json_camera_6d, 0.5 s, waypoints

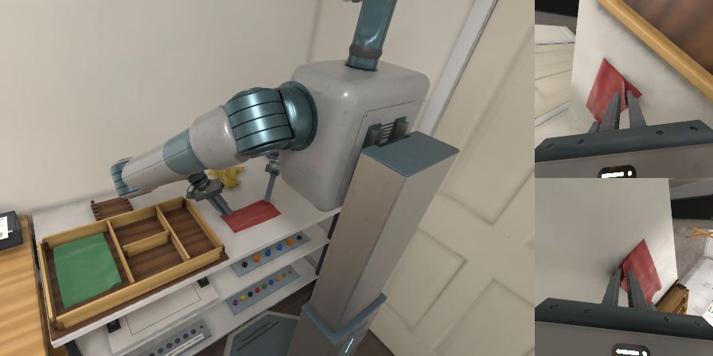R -2 98 1360, -27 96 -2, -1 -3 -100, 15. L -171 148 1247, 49 72 50, -86 31 39, 16. Base. Camera 855, 12 -82 -56
{"right": {"position": [-0.002, 0.098, 1.360], "rotation": [0.962, 0.272, -0.018, -0.011, -0.028, -1.000], "gripper": 0.015}, "left": {"position": [-0.171, 0.148, 1.247], "rotation": [-0.123, 0.624, -0.772, -0.865, 0.314, 0.392], "gripper": 0.016}, "base": [0.000, 0.000, 0.000]}

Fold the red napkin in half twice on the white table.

{"right": {"position": [0.001, 0.091, 1.360], "rotation": [0.961, 0.276, -0.015, -0.012, -0.016, -1.000], "gripper": 0.021}, "left": {"position": [-0.174, 0.141, 1.242], "rotation": [-0.123, 0.624, -0.771, -0.865, 0.314, 0.392], "gripper": 0.021}, "base": [0.000, 0.000, 0.000]}
